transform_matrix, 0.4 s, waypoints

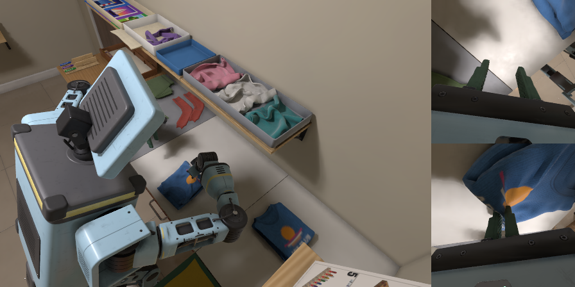R 480 12 816, -5 45 -89, -100 -10 1, 8. L 407 251 882, 0 -17 -98, -82 -56 10, 50. Base. Camera 89 -568 1831, 44 49 -75, 77 -64 3
right matrix: 0.085 -0.995 -0.049 0.480 -0.886 -0.098 0.452 0.012 -0.455 0.005 -0.890 0.816; gripper: 0.008
left matrix: 0.572 -0.820 -0.001 0.407 -0.808 -0.563 -0.174 0.251 0.142 0.101 -0.985 0.882; gripper: 0.050
base: 0.000 0.000 0.000

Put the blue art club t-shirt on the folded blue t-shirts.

right matrix: 0.085 -0.995 -0.051 0.468 -0.887 -0.099 0.452 0.010 -0.455 0.007 -0.891 0.873; gripper: 0.007
left matrix: 0.571 -0.821 -0.003 0.407 -0.809 -0.562 -0.172 0.251 0.140 0.101 -0.985 0.882
